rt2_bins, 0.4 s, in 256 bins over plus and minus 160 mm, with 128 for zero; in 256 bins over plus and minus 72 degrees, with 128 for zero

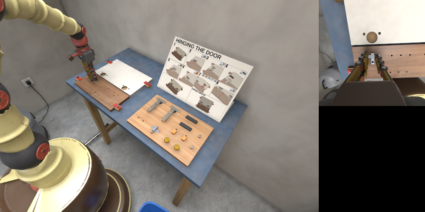R 478 301 25, 0 0 -100, 0 -100 0, 22. Base. Camera 127 -486 642, 52 40 -76, 63 -78 2

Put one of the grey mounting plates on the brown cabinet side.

0 129 124 143 128 128 128 193 128 128 128
